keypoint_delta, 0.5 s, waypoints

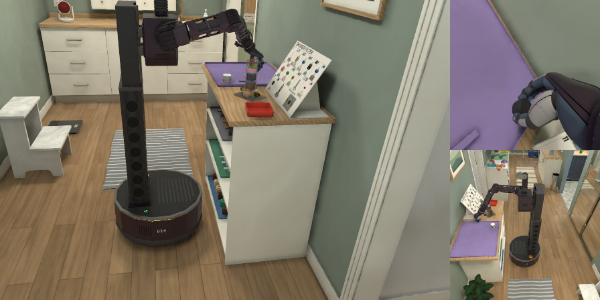R 200 516 2010, 5 99 -10, 87 0 49, 24, tips 12 22 104, 20 56 105, 5 60 106, -8 36 48, -18 35 44. Base. Camera 1463, 2 46 89, 100 -5 0

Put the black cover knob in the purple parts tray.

R505567537513499507489499494t500506499i499498499m500495499r499500500l501500500 B500500500
